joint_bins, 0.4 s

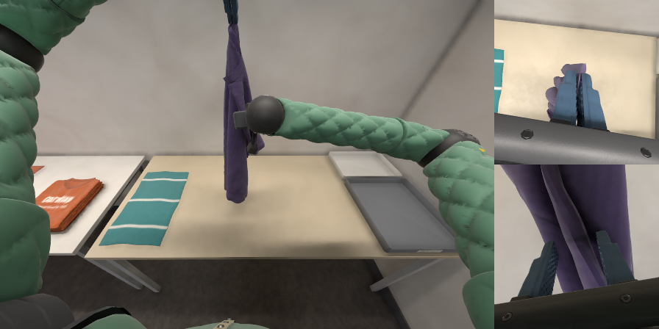R joints 84 28 -77 131 -148 87 75, 680 88 557, 82 32 -48, -37 93 0, 42. L joints 114 39 -73 106 84 -101 65, 748 132 828, 57 0 -82, 0 -100 0, 4. Torso joints 854. Base. Camera 150 13 821, 75 10 -66, 13 -99 0

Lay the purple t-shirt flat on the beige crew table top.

129 127 125 126 127 126 129 84 128 128 128 128 128 128 128 5 129 128 128 128
